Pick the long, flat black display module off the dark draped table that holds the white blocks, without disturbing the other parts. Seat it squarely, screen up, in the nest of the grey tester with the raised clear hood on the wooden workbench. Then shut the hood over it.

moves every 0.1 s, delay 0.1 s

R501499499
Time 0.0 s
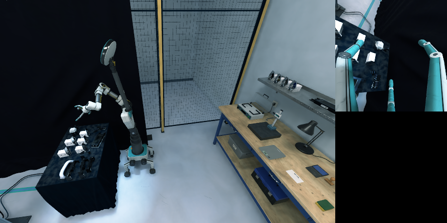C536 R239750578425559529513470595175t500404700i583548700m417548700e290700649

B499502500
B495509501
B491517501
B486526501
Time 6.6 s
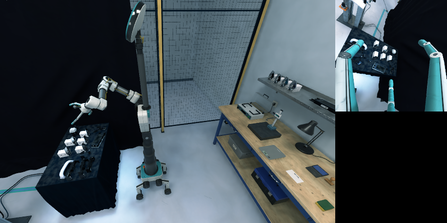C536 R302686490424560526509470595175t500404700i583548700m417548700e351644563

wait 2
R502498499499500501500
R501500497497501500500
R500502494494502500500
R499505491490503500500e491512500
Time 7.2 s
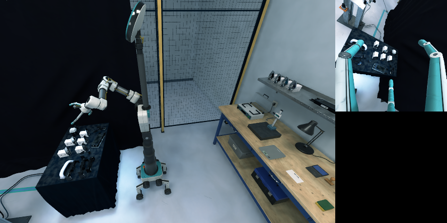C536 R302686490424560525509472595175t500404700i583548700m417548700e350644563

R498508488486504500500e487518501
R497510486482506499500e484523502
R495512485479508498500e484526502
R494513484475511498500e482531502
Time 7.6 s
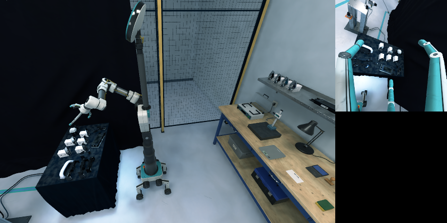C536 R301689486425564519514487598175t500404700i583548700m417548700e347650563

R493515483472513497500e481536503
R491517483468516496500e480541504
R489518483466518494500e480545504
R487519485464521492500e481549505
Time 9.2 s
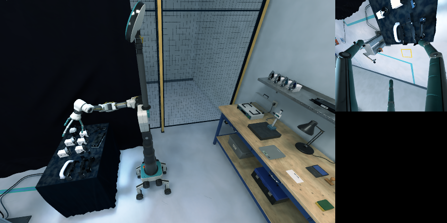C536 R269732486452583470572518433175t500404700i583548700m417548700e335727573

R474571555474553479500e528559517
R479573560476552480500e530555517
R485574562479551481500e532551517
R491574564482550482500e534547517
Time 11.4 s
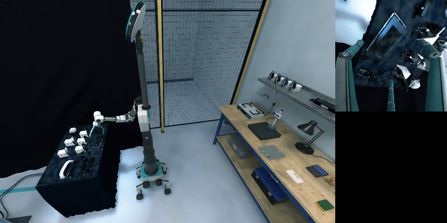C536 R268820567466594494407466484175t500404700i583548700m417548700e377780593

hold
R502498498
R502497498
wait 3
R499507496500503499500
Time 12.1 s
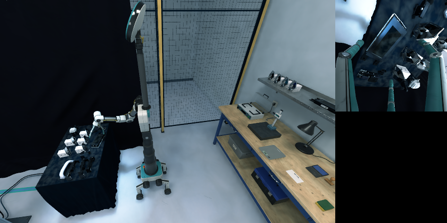C536 R268820567466594494407466483175t500404700i583548700m417548700e377780593

R496516493500505497500
R494524491501509494500
R491528491501512492500
R491535492501512492500
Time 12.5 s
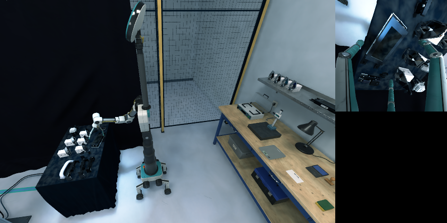C536 R266826565471596496405471490175t500404700i583548700m417548700e375780589

R490540493501510493500
R492539496501507496500
R493533497
R496524498
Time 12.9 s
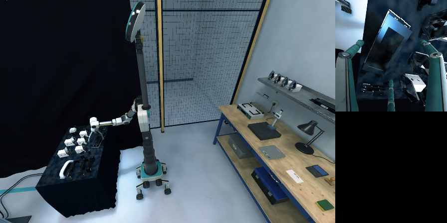C536 R263840563479598500402479501175t500404700i583548700m417548700e369777581

R498517499
hold
R500503499
hold
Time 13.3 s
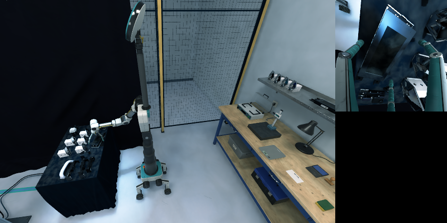C536 R262846563479598500402479502175t500404700i583548700m417548700e368777579

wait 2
Rt500502499i498499499m502499499
Rt500509502i490494503m510494503
Rt500521506i481489506m519489506
Rt500521505i481489505m519489505
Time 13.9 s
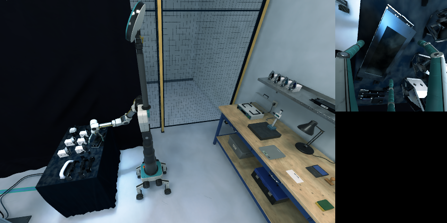C536 R262847563478598500402478502171t500408700i580546700m420546700e368777579

Rt500517503i481489504m519489504
Rt500512501i481489503m519489503
Rt500515501i482490501m518490501
Rt500515500i486492500m513493500
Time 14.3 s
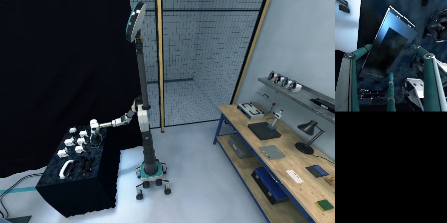C536 R262847563478598500402478502117t500430705i554531707m446531707e368777579

Rt500516501i486489500m513490500
Ri484485499m515485499
Rt500514501i486484499
Rt500515501i492487500m508487500
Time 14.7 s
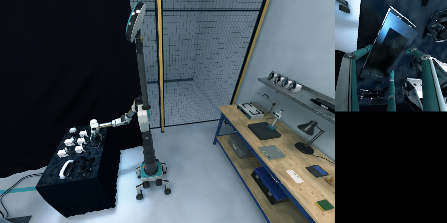C536 R262847563479598500402479502100t500432705i542528707m457529707e368777579

Rt500517501i498489500m501490500
R502497499i501490500m498491500
R502492499
R502486500
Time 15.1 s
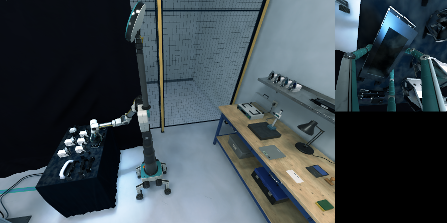C536 R262847563479598500402479502099t500431704i541526707m457527706e368777579

R501475500
R502465499
R502450498
R504441498
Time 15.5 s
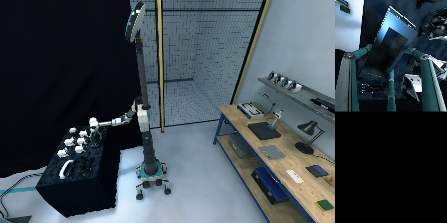C536 R262838563478598500402478502099t500431704i541526707m457527706e368776580

R506435498500499500500
R509435498
R513435497500498501500
R518437496500496503500e496495508
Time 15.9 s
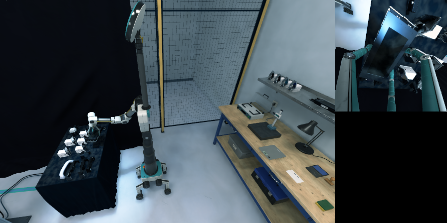C536 R264816563477597500403477501099t500431704i541526707m457527706e366774581

R525440495500495504500e501500510
R532444494500493505500
R542452492500493506500
R549460490500492506500e517506531
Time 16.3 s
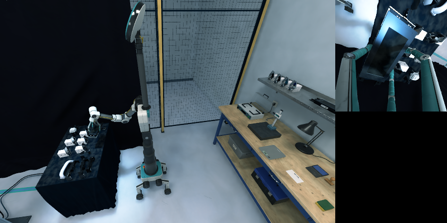C536 R272796561471596498404471495099t500431704i541526707m457527706e366775584

R556470488500493506500e520500551
R560478488500493505500e521494562
R563487486499494503500e521493557
R562492486499496501500e520491549
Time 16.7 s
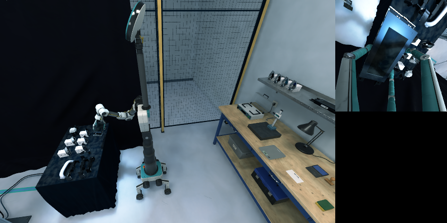C536 R291785557463593496408463487099t500431704i541526707m457527706e374776598

R554496487499498500500e516491538
R543497489e511491528
R527499492e506495517
hold
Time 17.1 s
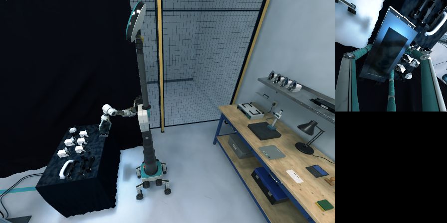C536 R309784552462592494409461484099t500431704i541526707m457527706e380773612

hold
R501498499500499499500
hold
hold
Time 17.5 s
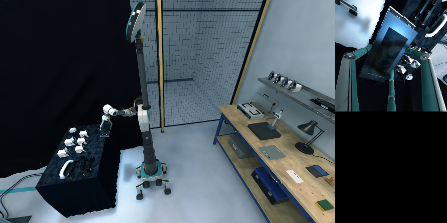C536 R310784552463593494409462484099t500431704i541526707m457527706e380773614

hold
B497500506
B491499516
B483497527
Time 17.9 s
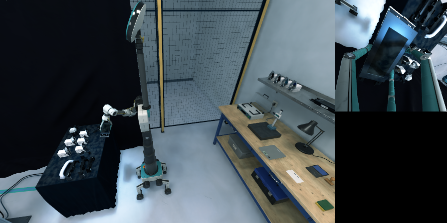C536 R310785550463593493409463483099t500431704i541526707m457527706e380773613

B477495538
B471494548
B466492557
B462491565
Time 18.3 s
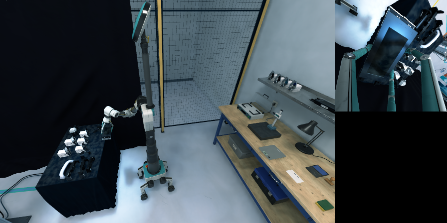C536 R318785538464593489412463472099t500431704i541526707m457527706e379773610

B459490571
B456490574
B454489577
B454489578
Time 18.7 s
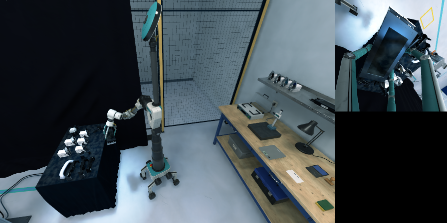C536 R334785519467593481420463453099t500431704i541526707m457527706e378773603

B454489578
B456490575
B459491570
B462491564
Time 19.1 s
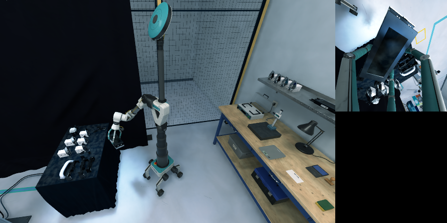C536 R355784503473593474433462436099t500431704i541526707m457527706e379773595

B466492557
B471494548
B477496539
B484497528
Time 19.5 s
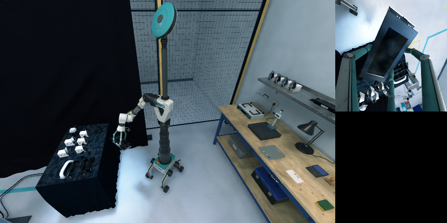C536 R372784496477593470444462426099t500431704i541526707m457527706e381773589

B491498516
B496500507
B496503508
B491506517
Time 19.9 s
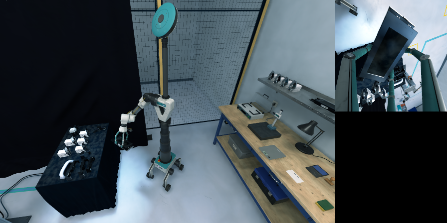C536 R377785493479593469448462423099t500431704i541526707m457527706e382773587

B485510529
B480514540
B475517550
B471519558
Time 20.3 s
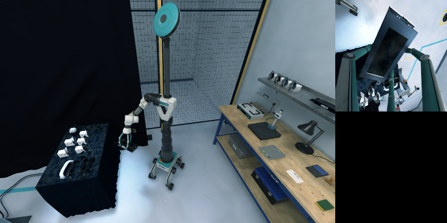C536 R392785486482593467455462419099t500431704i541526707m457527706e387773580

B467521565
B463522571
B461523576
B460524578
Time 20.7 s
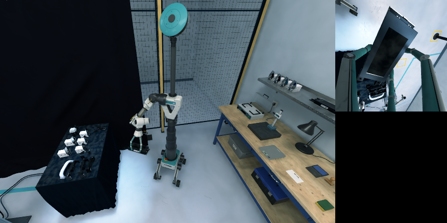C536 R427784475489593464473463411099t500431704i541526707m457527706e401773567

B460525579
B460525578
B462524575
B464522570
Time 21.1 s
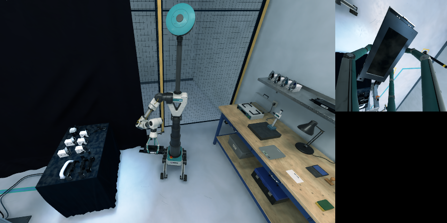C536 R468784471497593463495463407099t500431704i541526707m457527706e421773555

B467520564
B471518557
B476516548
B481513538
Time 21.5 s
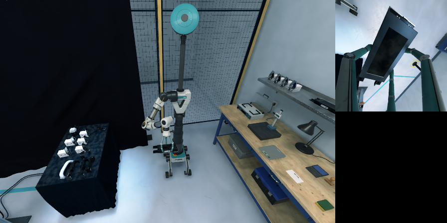C536 R500784475504593463512462408099t500431704i541526707m457527706e440773549

B486510528
B492506517
B497503507
B499504508
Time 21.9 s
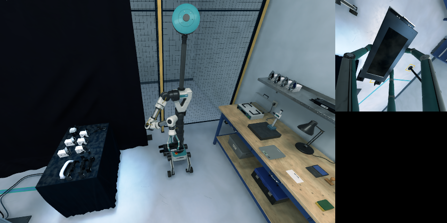C536 R513784478507593463519462409099t500431704i541526707m457527706e448773547

B498510517
B497518529
B496525540
B494531550
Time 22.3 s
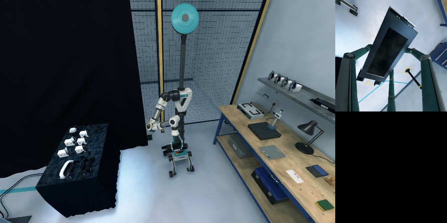C536 R525785478510593464524462411099t500431704i541526707m457527706e456773544

B492535558
B491539565
B490542571
B490544576
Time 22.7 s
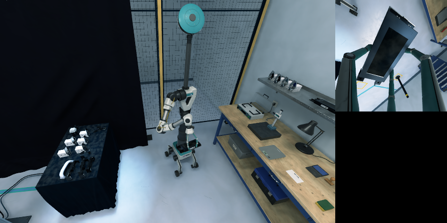C536 R566784486516593466540462417099t500431704i541526707m457527706e484773537

B489545578
B489545578
B489545577
B490544574
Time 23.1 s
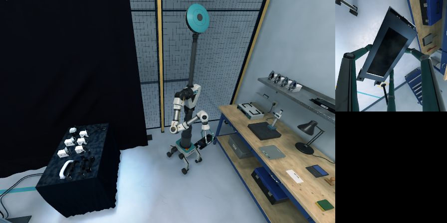C536 R612784504523593471559463428099t500431704i541526707m457527706e520773535

B490541570
B491537563
B493533555
B494528546
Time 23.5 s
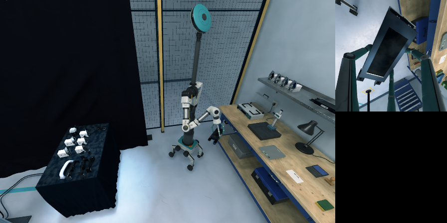C536 R648784529529593476572463442099t500431704i541526707m457527706e552773540

B495522537
B497515526
B499508514
B501504507
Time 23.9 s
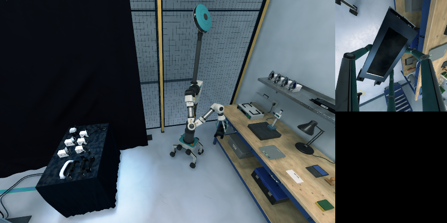C536 R664784543531593479577462449099t500431704i541526707m457527706e568773546

B503505509
B507510519
B511516531
B515522542
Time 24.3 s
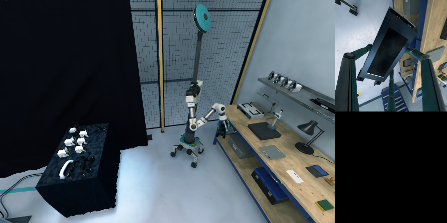C536 R671785546533593481579462452099t500431704i541526707m457527706e575773546

B518527552
B520531560
B522535567
B524537572
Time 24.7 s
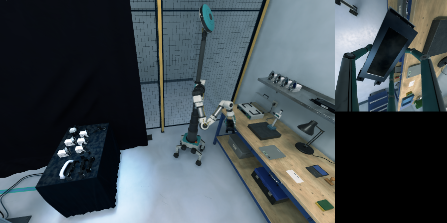C536 R702785569535593486586462466099t500431704i541526707m457527706e606773552

B525539576
B525540578
B526540578
B525539577
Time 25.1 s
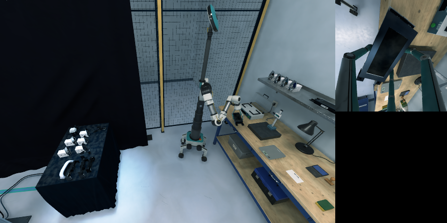C536 R737785606537593494592463487099t500431704i541526707m457527706e647773567

B524538574
B523536569
B521532562
B518528555
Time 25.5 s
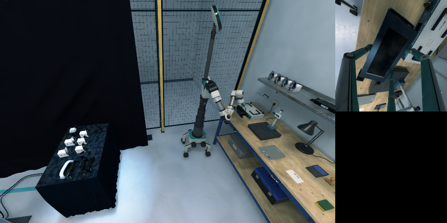C536 R762784648537593503592463507099t500431704i541526707m457527706e682773590

B515523546
B512518535
B508512524
B504506513
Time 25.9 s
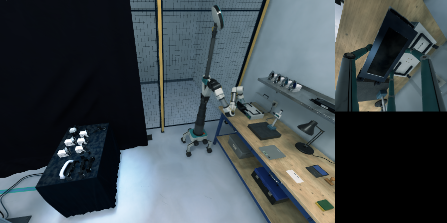C536 R771784675537593507591463519099t500431704i541526707m457527706e701773609

hold
hold
hold
hold
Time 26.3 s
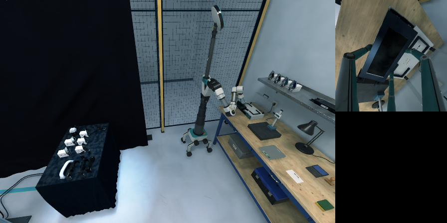C536 R772784677537593508590462520099t500431704i541526707m457527706e704773611

hold
hold
hold
hold
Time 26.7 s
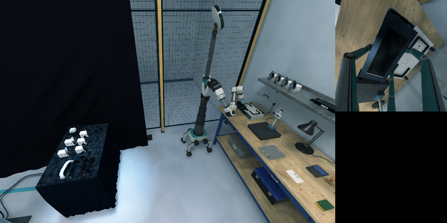C536 R772785677537593508590462520099t500431704i541526707m457527706e704773612

hold
R501497501498495500500e503490487
R503497501496490499500e508479477
R507497501493483498500e514466467
R510498501491477498500e517457463
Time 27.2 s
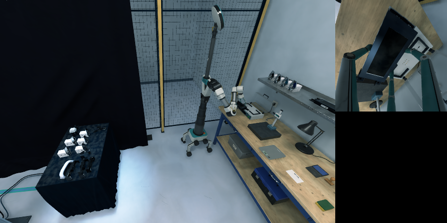C536 R773784677537593508589462525099t500431704i541526707m457527706e706770609

R513498501488470498500e518455467
R515498501487465499500e516462477
R517497502486462500500
R518497502486461502500
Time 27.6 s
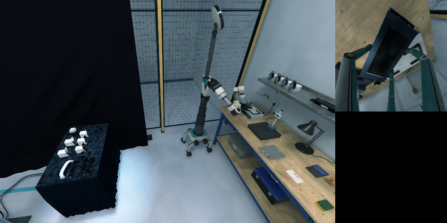C536 R778785677536593507574466558099t500431704i541526707m457527706e713756599

R518496502485461503500
R518497502486460504500
R518496503487460506500
R518496502488460507500
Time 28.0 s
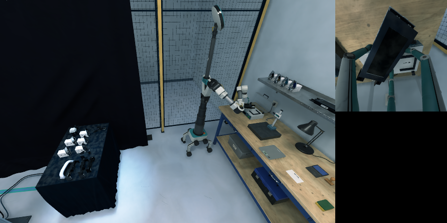C536 R784785677529595507538482591099t500431704i541526707m457527706e719748599

R519497502489461508500
R519498502490460509500
R519499503492460510500e521478514
R518501503493460510500e521474514
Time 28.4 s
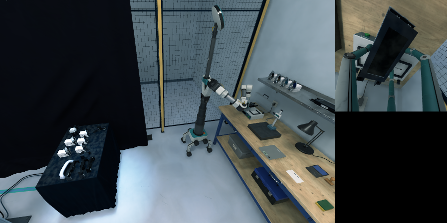C536 R791785678516599505491497599099t500431704i541526707m457527706e727741604

R519503502494460510500e520477516
R518504502496460510500e519483521
R519506502498460510500e517488524
R519506502499459509500
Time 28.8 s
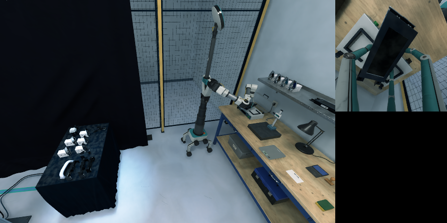C536 R797787678501600502444499583099t500431704i541526707m457527706e735734611

R518507502500459509500
R518507502502459508500
R518507502503459507500
R518505502504460506500
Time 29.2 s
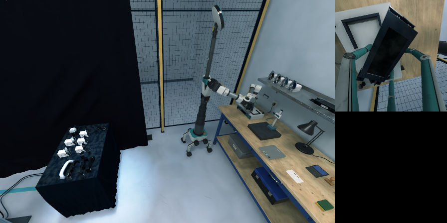C536 R803790678487599500412489545099t500431704i541526707m457527706e741730621

R516503502505463504500
R513501502505468503500
R509499501504475501500
R506498501503481500500
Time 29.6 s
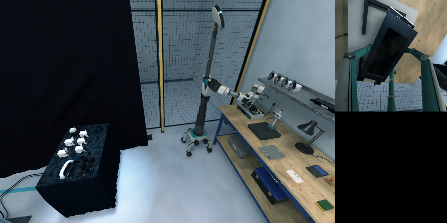C536 R809793678480598499402480500099t500431704i541526707m457527706e745727630

R503497501502489499500
hold
hold
hold
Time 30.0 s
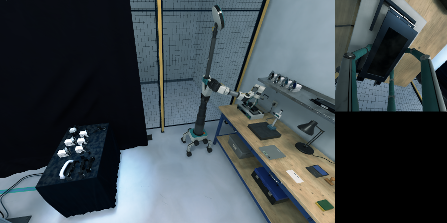C536 R812793678480598498403480483099t500431704i541526707m457527706e746726633

hold
R502499499
R505501498499500499500
R506505497
